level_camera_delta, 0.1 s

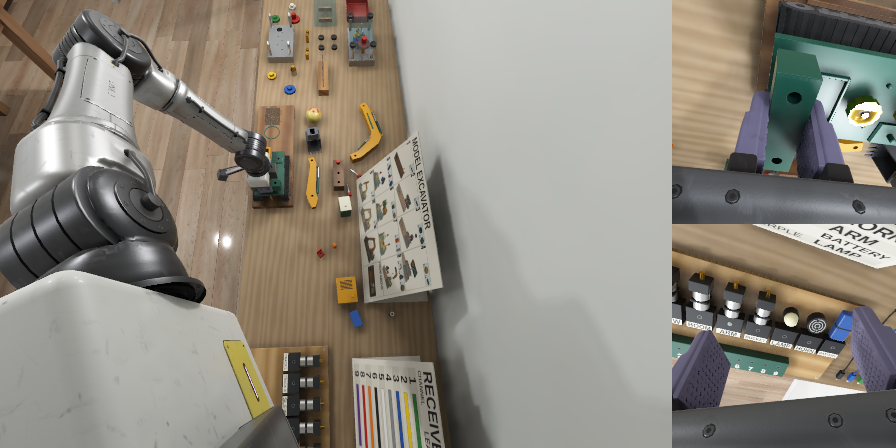R 30 727 -314, -1 100 -2, 50 -1 -86, 94. L -214 814 445, 0 100 0, -4 -1 100, 24. Base. Head 61 69. Camera 937, 0 93 36, 100 0 0

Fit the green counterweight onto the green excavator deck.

R500500500500500500500 L501505500500499500489 E499500
